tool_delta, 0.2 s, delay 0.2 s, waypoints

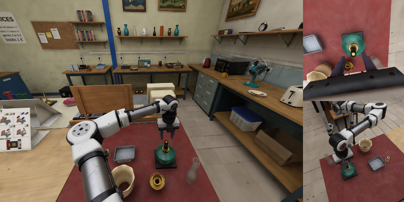R 88 484 447, 0 100 0, 99 0 11, 49. Base. Camera 1507, 0 49 87, 100 0 0

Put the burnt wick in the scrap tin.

R500500500500500500495 B500500500
